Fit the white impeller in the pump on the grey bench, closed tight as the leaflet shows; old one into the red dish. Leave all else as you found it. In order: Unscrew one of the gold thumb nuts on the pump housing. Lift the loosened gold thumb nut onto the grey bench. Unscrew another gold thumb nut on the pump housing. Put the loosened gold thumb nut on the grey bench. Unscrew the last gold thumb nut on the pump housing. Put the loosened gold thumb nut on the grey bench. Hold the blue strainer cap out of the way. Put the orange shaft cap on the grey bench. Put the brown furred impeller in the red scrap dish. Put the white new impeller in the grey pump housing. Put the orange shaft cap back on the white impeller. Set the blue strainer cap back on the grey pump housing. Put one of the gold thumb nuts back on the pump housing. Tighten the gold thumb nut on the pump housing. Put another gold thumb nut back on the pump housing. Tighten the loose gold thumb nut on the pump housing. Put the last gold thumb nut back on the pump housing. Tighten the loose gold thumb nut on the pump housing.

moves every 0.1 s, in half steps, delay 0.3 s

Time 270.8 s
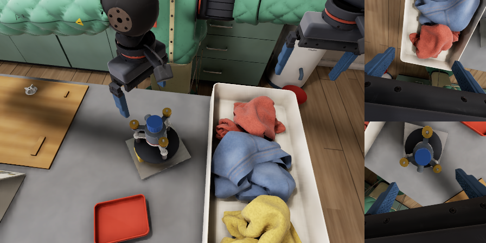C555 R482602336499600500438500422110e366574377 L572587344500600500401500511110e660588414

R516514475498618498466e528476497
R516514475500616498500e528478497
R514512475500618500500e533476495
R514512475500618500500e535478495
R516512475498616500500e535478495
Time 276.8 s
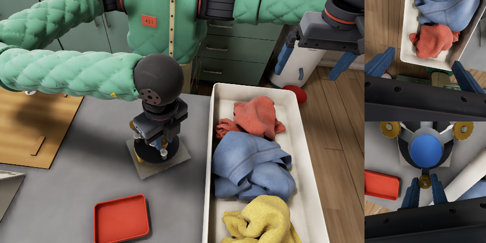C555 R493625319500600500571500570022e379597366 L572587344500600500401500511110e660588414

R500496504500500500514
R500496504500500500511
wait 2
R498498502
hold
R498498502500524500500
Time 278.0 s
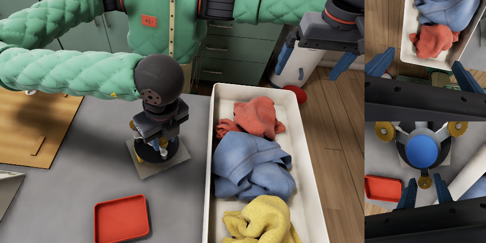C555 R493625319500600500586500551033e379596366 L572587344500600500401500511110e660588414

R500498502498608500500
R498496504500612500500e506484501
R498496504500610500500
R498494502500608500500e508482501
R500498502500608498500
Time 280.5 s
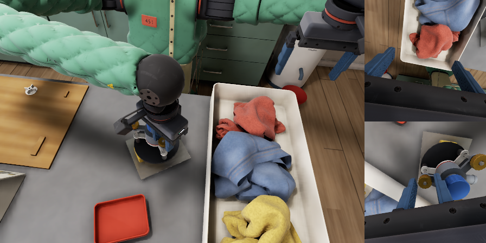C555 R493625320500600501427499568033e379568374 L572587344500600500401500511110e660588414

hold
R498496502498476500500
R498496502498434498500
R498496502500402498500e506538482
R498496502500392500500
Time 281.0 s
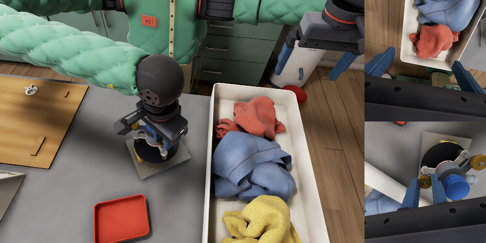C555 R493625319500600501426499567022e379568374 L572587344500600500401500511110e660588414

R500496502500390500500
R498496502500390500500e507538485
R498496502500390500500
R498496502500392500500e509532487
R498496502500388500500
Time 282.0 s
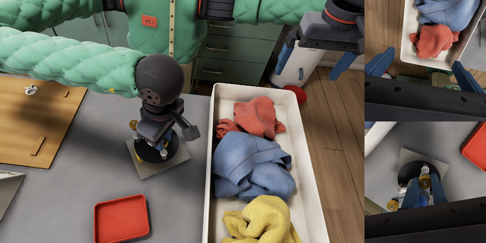C555 R493625319500600500457500410022e377582370 L572587344500600500401500511110e660588414

R498496502500392500500
R500496502500390500500e509526491
R500496502500390500500
R500496502500390500500e511524491
R500496502500388500500
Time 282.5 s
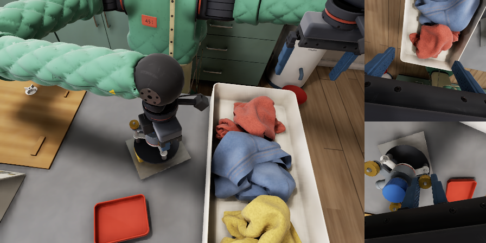C555 R493625319500600500551500414022e378588368 L573587344500600500401500511110e660588414

R500496502500392500500e511526491
R500496502500390500500
R500496504500390500500e511518493
R500496504500390500500
R500496504500390500500
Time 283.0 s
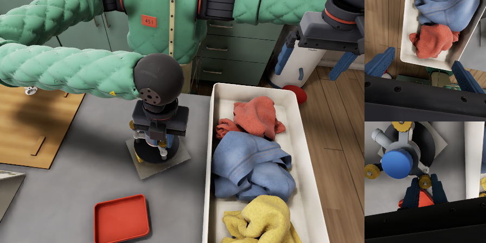C555 R493625319500600500600500494022e378593367 L572587344500600500401500511110e660588414

R500496504500412500500e511518493
R500496502500456500500
hold
hold
R500496502500500500500
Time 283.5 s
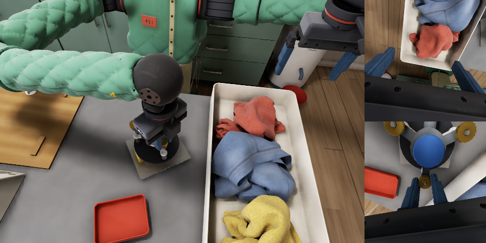C555 R493625319500600500569500572022e379597366 L572587344500600500401500511110e660588414

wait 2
R500496504500502500514
R500496504500502500511
hold
R498498502500500500500
R496498502500524500500
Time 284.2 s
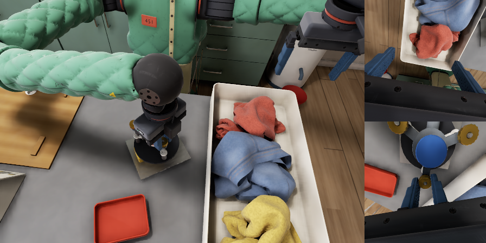C555 R493625319500600500568500574024e379597366 L572587344500600500401500511110e660588414

R496498502500566500500
R498496502500596500500e504490500
R500496502500608500500
R498496502500612500500
R498498504500608500500e504490500
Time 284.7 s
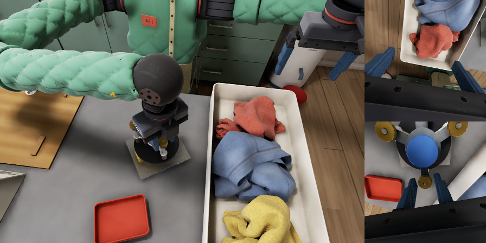C555 R493625319500600500586500551033e379597366 L572587344500600500401500511110e660588414

R498498502500608500500
R500496502500608500500e506486501
R500496502500610500500
R498494502500608500500e508482501
R498496504500612500500
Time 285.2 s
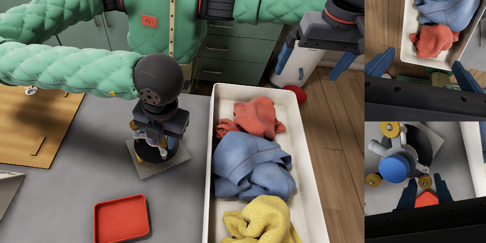C555 R493625319500600500590500456033e378592367 L572587344500600500401500511110e660588414

R498498504500610500500
R498496502500610500500e508484501
R498496502500608500500
R500496502500608500500e508478503
R500498504500610500500
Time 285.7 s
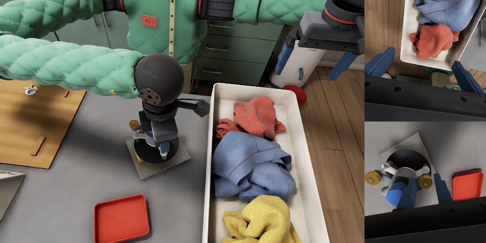C555 R493625319500600500513500401033e378587368 L572587344500600500401500511110e660588414

R498496502500610500500
R498498502500610500500e510484501
R498496502500610500500
R500496504498608500500e510478503
R498498504500612500500
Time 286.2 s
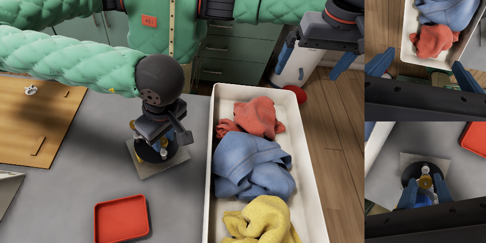C555 R493625319500600501425500433033e378581370 L573587344500600500401500511110e660588414

R498496502500610500500e510476505
R498498502500610500500
R500496502498610500500e512474505
R498496502498586500500
R498494502500546498500
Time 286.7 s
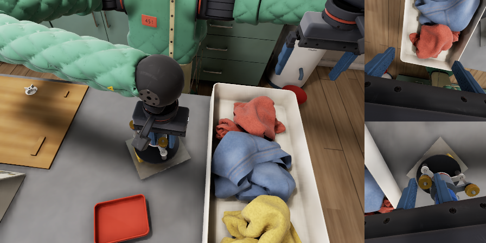C555 R493625319500600501403499525033e378573372 L572587344500600500401500511110e660588414

hold
R498498502
R498498504500498500467
hold
R500496502
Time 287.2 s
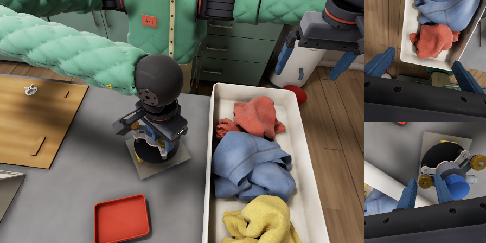C555 R493625319500600501427500568033e378569374 L572587344500600500401500511110e660588414

hold
hold
hold
R498496502498478500500
R498496502498436500500e507522489
R498496502500402500500
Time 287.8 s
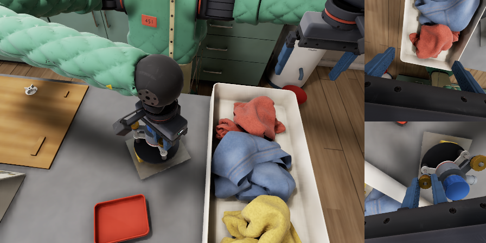C555 R493625319500600501426500567022e378569374 L572587344500600500401500511110e660588414

R500496502500390500500e505538484
R500496502500392500500
R500496502500392500500e507536485
R498496502500390500500
R498496502500388500500e507534487
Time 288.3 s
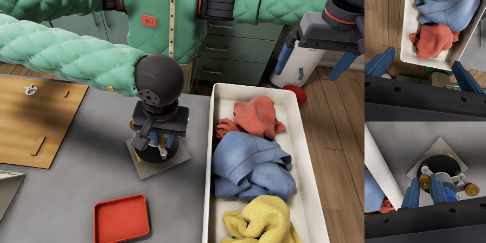C555 R493625319500600501400500506022e378573372 L572587344500600500401500511110e660588414

R498496502500388500500
R498496502500392500500e507532489
R498496502500392500500
R498496502500390500500e509530489
R498496502500388500500
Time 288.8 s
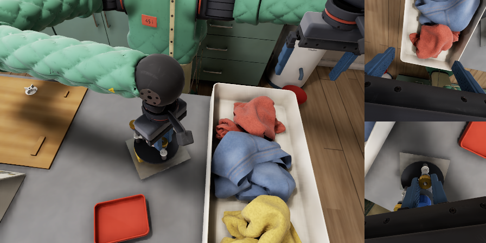C555 R493625319499600500440500420022e378581370 L573587344500600500401500511110e660588414

R498496502500390500500e511528489
R500496502500392500500
R500496502500392500500e511524491
R498496502500390500500
R498496502500390500500e507524493
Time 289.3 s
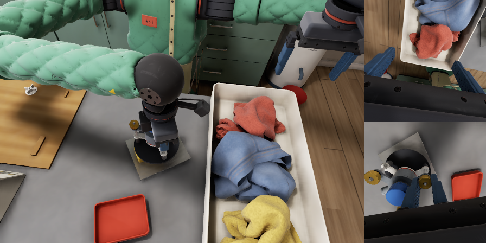C555 R493625319500600500533500406022e378587368 L572587344500600500401500511110e660588414

R498496502500388500500
R500496502500388500500e511524491
R500496502500390500500
R500496502500390500500e511520493
R500496502500390500500
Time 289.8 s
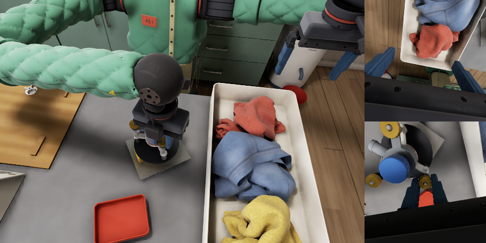C555 R493625319500600500597500475022e378592367 L572587344500600500401500511110e660588414

R500496502500390500500
R500496502500414500500e511518493
R500496502500456500500
hold
hold
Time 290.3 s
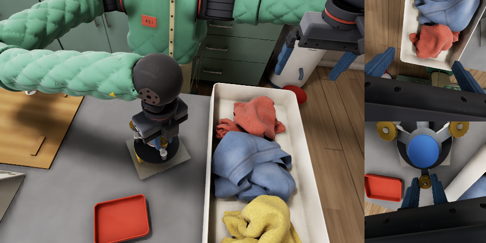C555 R493625319500600500575500566022e379597366 L572587344500600500401500511110e660588414

hold
R500496502500502500514
R500496502500502500511
hold
hold
R498498504500524500500
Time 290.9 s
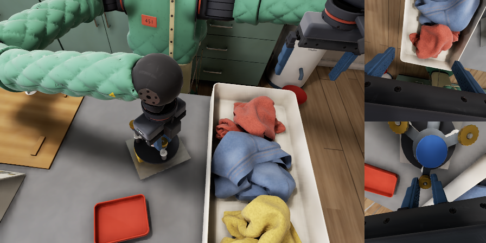C555 R493625319501600500567500574026e379598366 L572587344500600500401500511110e660588414

R498498504500564500500
R498498502500598500500e504490500
R498496502500610500500
R498494502500608500500
R498496504500608500500e504490500
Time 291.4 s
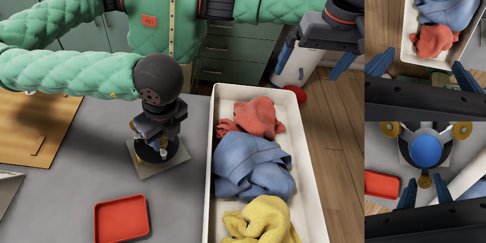C555 R493625319500600500581500559033e379597366 L572587344500600500401500511110e660588414

R498498502500610500500
R498496502500612500500e506484501
R498498502500610500500
R498496502500610500500e508482501
R500496504500608500500
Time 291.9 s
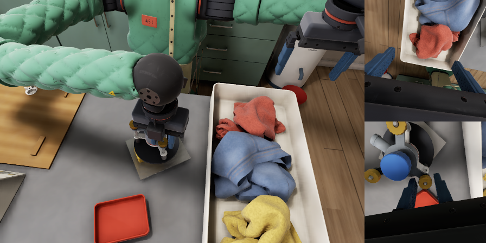C555 R493625319500600500594500465033e378592367 L572587344500600500401500511110e660588414

R500496504500608500500
R498496502500608500500e508484501
R498496502500610500500
R498496502500612500500
R500498504500610500500e510482501
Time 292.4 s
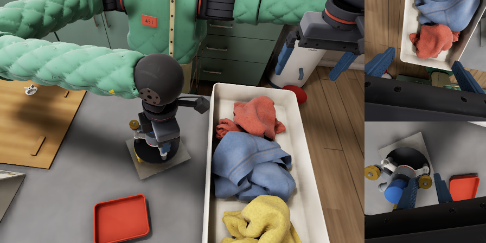C555 R493625319500600500524500403033e378587368 L573587344500600500401500511110e660588414

R498496502500610500500
R498496502500610500500
R498498502500610500500e510484501
R498498502498612500500
R500496504498610500500e510474505
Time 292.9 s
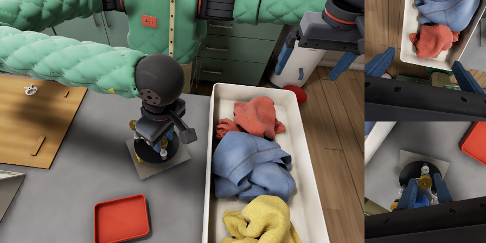C555 R493625319500600500433500426033e378581370 L572587344500600500401500511110e660588414

R498496504500610500500
R500494502500608498500e512476503
R498496502500608498500
R498496502500608500500e514474505
R498498502500608500500
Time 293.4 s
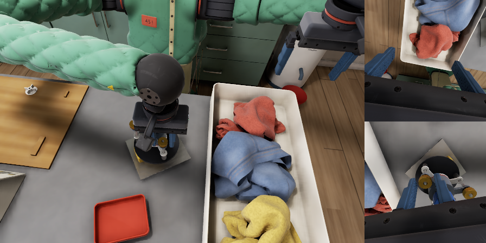C555 R493625319499600500401499516033e378574372 L572587344500600500401500511110e660588414

R500496502500610500500e516472505
R498496504500610500500
R498496504498588500500
R498498502498542500500
hold
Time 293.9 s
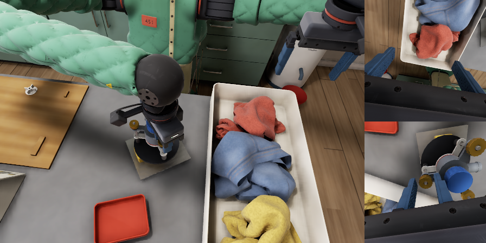C555 R493625319500600501457499590033e379565375 L573587344500600500401500511110e660588414

hold
R498498504500500500467
hold
hold
hold
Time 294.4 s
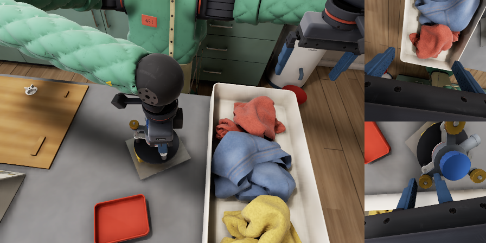C555 R493625319500600500496500600033e380562376 L572587344500600500401500511110e660588414

R498496502500476500500e509512491
R498496502500434500500
R498496502500402500500e502540482
R498496502500392500500
R498496502500390500500e504544480
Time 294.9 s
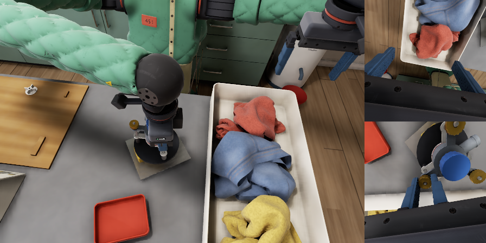C555 R493625319500600500490500600022e380562376 L572587344500600500401500511110e660588414

R498496502500388500500
R500496502500390500500e508540483
R500496502500388500500
R500496502500390500500e507536485
R500496502500390500500
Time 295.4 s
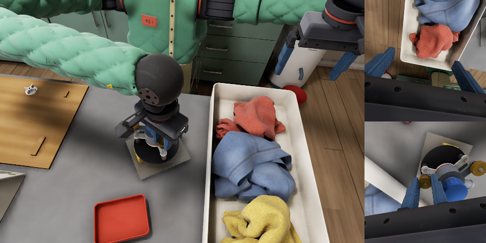C555 R493625319500600500414500552022e378571373 L572587344500600500401500511110e660588414

R500496502500388500500e509534485
R500496502500390500500
R500496502500388500500e513532485
R500496502500390500500
R500496502500388500500e513528487
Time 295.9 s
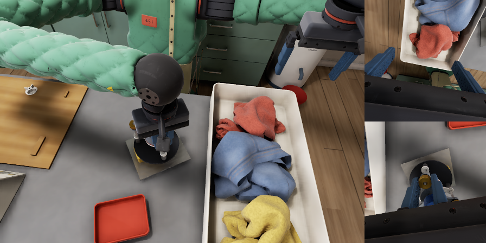C555 R493625319500600500410500457022e377578371 L572587344500600500401500511110e660588414

R500496502500390500500
R500496502500390500500
R500496502500390500500e511528489
R500496502500388500500
R500496502500388500500
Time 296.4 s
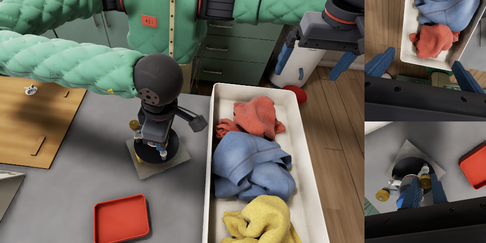C555 R493625319500600500487500401022e377585369 L572587344500600500401500511110e660588414

R500496502500390500500e511524491
R500496502500388500500
R500496502498390500500
R498498504498388500500e509522493
R498498504500390500500
